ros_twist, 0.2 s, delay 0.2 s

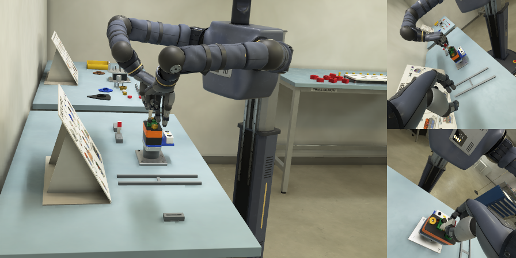R 418 -22 1045, -3 2 -100, -88 47 4, 3, tips 15 35 124, 16 60 125, 7 45 62, -10 43 56, -22 42 51. L 582 291 1088, 0 0 -100, 34 94 0, 26, tips 14 -26 124, 24 -67 125, 6 -67 125, -10 -40 66, -22 -39 60. Base. Camera 1465 1550 1490, -60 -76 -27, -79 60 8

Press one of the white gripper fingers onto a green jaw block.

right_twist: {linear: {x: -0.004, y: 0.000, z: -0.013}, angular: {x: 0.02, y: 0.04, z: 0.03}}
right_gripper: {position: 0.000}
right_thumb: {thumb_x: 0.000, thumb_y: 0.000, thumb_z: 0.000}
right_index: {index_x: 0.000, index_y: 0.000, index_z: 0.000}
right_middle: {middle_x: 0.000, middle_y: 0.000, middle_z: 0.000}
right_ring: {ring_x: 0.000, ring_y: 0.000, ring_z: 0.000}
right_little: {little_x: 0.000, little_y: 0.000, little_z: 0.000}
left_twist: {linear: {x: 0.000, y: 0.000, z: 0.000}, angular: {x: 0.00, y: 0.00, z: 0.00}}
left_gripper: {position: 0.026}
left_thumb: {thumb_x: 0.000, thumb_y: 0.000, thumb_z: 0.000}
left_index: {index_x: 0.000, index_y: 0.000, index_z: 0.000}
left_middle: {middle_x: 0.000, middle_y: 0.000, middle_z: 0.000}
left_ring: {ring_x: 0.000, ring_y: 0.000, ring_z: 0.000}
left_little: {little_x: 0.000, little_y: 0.000, little_z: 0.000}
cmd_vel: {linear: {x: 0.000, y: 0.000}, angular: {z: 0.00}}
